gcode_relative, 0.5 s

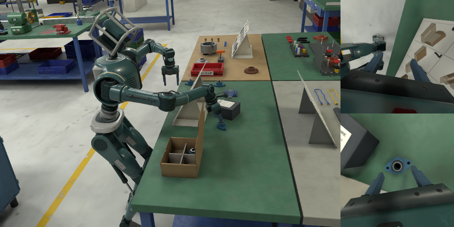R 605 -39 61, 28 12 -95, 40 -92 0, 75. L 302 281 160, 0 0 -100, 100 -2 0, 75. Base. Camera 579 -1729 986, -13 88 -46, 99 11 -8

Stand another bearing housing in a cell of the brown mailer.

T1 G91 G1 X3.8 Y0.5 Z-7.4 A0.0 B0.0 C0.0 S71.4
